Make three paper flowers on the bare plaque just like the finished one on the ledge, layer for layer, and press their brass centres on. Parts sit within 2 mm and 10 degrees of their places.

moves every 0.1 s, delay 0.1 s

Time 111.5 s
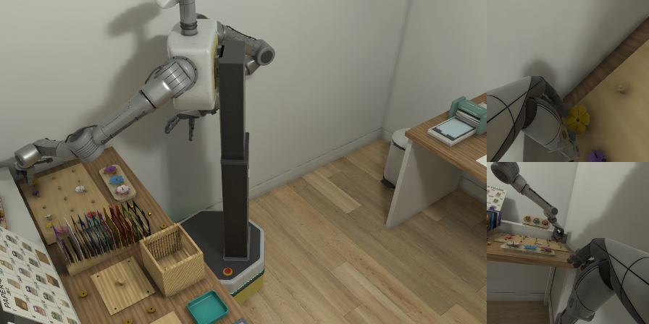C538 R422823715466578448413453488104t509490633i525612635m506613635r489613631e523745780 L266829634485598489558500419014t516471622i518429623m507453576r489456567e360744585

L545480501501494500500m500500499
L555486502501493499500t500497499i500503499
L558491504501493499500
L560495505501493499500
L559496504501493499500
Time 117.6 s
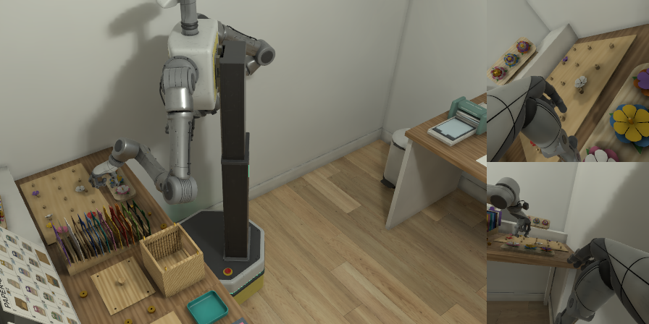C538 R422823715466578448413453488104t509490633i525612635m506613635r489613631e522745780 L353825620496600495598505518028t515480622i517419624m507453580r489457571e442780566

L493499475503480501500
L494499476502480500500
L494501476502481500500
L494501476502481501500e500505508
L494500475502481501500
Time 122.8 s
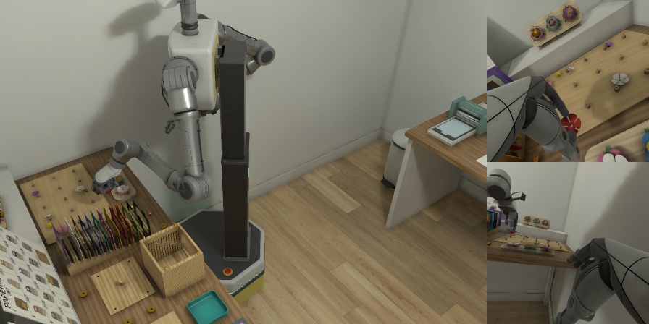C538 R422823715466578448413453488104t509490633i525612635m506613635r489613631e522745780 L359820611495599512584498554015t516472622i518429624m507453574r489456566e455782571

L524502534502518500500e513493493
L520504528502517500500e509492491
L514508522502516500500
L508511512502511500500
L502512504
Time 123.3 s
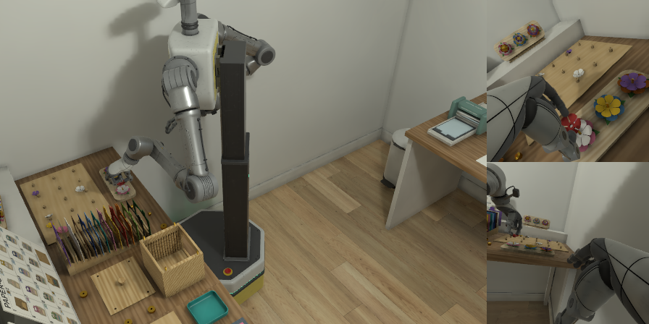C538 R422823715466578448413453488104t509490633i525612635m506613635r489613631e522745780 L370822626498599515596498527015t516472622i518429624m507453574r489456566e461779568

L499508500
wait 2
L500500500
hold
L500502499
L499504499500501500500
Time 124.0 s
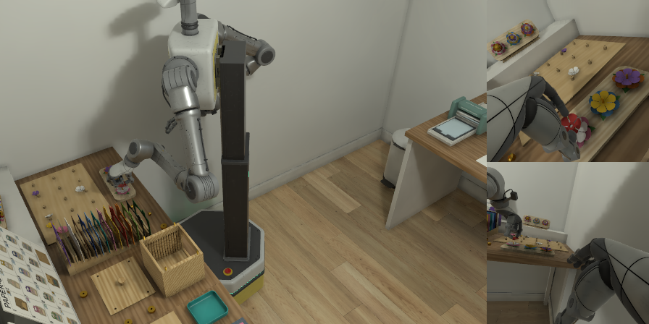C538 R422823715466578448413453488104t509490633i525612635m506613635r489613631e522745780 L370825626499599516597497525015t516472622i518429624m507453574r489456566e462778567

L499507500
L500509500
L501509500
L500508499
hold
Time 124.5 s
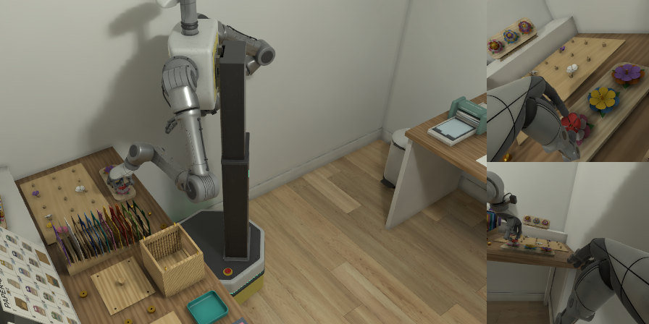C538 R422823715466578448413453488104t509490633i525612635m506613635r489613631e522745780 L370829626499599516597497524015t516472622i518428624m507453574r489456566e462778567

hold
L500500500
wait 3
Li500502499
L501499500t500502500i500497500m500500503r500500502
Lt499506500i499492500m500500505r500501505
Lt499508500i499491500m500500506r500501505
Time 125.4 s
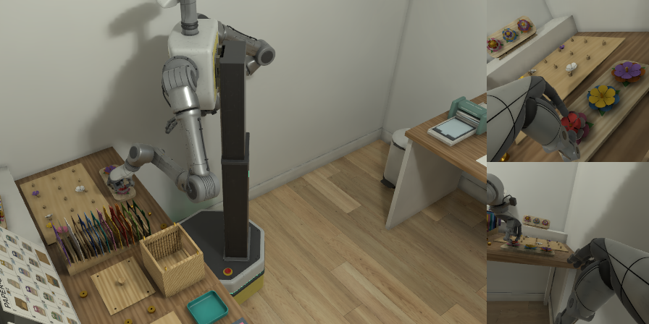C538 R422823715466578448413453488104t509490633i525612635m506613635r489613631e522745780 L370830626499599516597497524015t516472622i518428623m507453574r489456566e462778567

hold
hold
hold
hold
L499497499
L499492499
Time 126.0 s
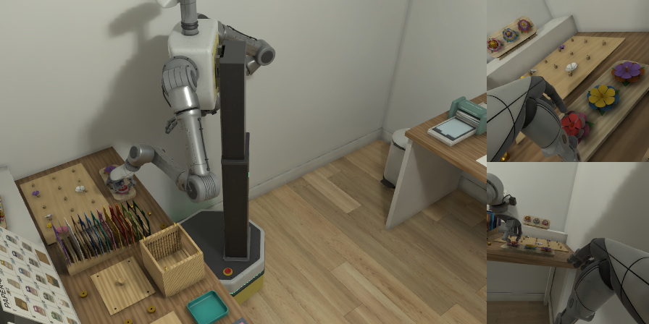C538 R422823715466578448413453488104t509490633i525612635m506613635r489613631e522745780 L370830626499599516597497524028t515480622i517419623m507453580r489457571e463778567

L496489500499496500500
L490491501499490500500e491512514
L482494502499485499500
L475496503499482499500
L468498504498480499500
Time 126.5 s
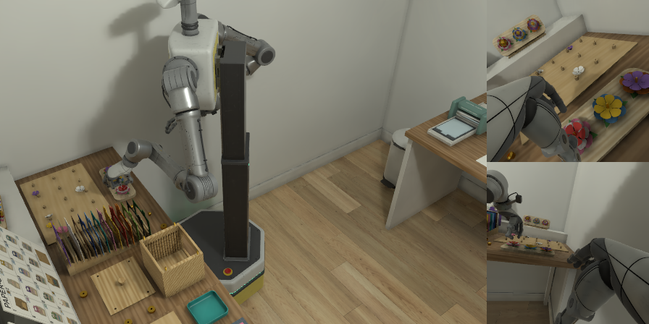C538 R422823715465578448413453488104t509490633i525612635m506613635r489613631e522745780 L366826626497599515593497536028t515480622i517419623m507453580r489457571e459782572

L463500504498479499500
L459500504498479499500e459519541
L458499504498479499500e456514539
L458499504498479499500e455510540
L460500504498479499500e455507539
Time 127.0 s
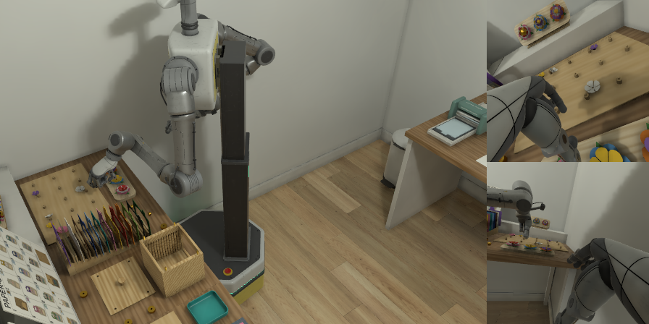C538 R422823715466578448413453488104t509490633i525612635m506613635r489613631e522745780 L347826628494599511574497567028t515480622i517419623m507453580r489457571e442793592

L461500504498479499500
L462500505498479499500
L466500505498480499500
L472501502498481500500
L481504500499485500500
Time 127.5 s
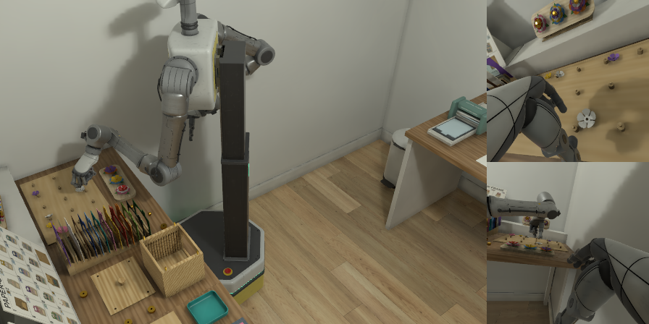C538 R422823715466578448413453488104t509490633i525612635m506613635r489613631e522745780 L327826630493600507545497589028t515480622i517419623m507453580r489457571e420794612

L491508499499491500500
L498508500
L500504499
hold
hold
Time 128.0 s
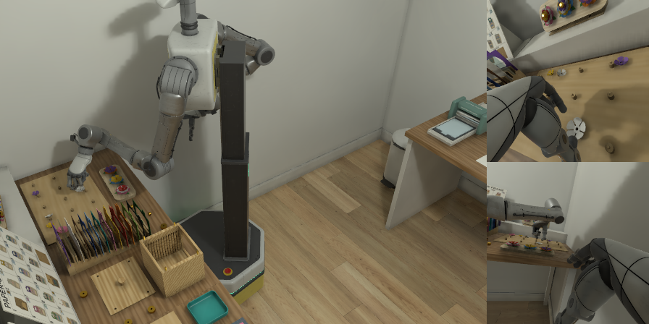C538 R422823715466578448413453488104t509490633i525612635m506613635r489613631e522745780 L322829630493600504532498595028t515480622i517419623m507453580r489457571e413793618

hold
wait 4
L501504499
L501508499
L501510500e501500497
L501509500
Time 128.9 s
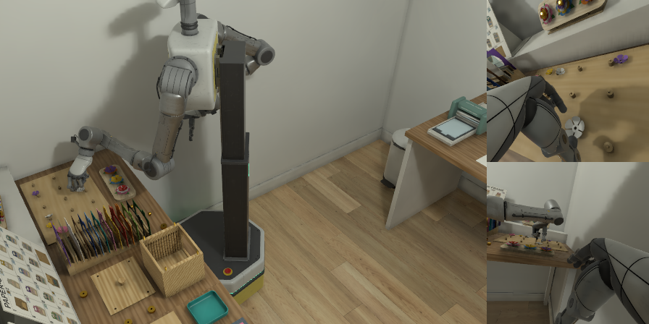C538 R422823715466578448413453488104t509490633i525612635m506613635r489613631e522745780 L322831630493600504532498595028t515480622i517419623m507453580r489457571e414793618

L501508499
L501507499
L501505499
hold
hold
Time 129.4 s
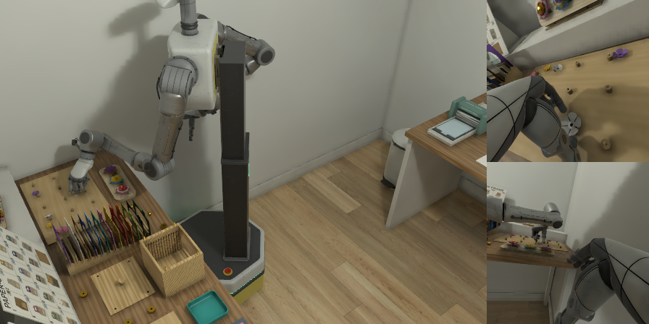C538 R422823715466578448413453488104t509490633i525612635m506613635r489613631e522745780 L322835630493600504532498595028t515480622i517419623m507453580r489457571e414793617

hold
Lt500496500i500503500
Lt501493500i501507500
Lt502490500i501510500
Lt500498500i500502500m500500499
Lt500498499i500502499m500500497r500499498
Lt500497499i500503499m500500496r500500497
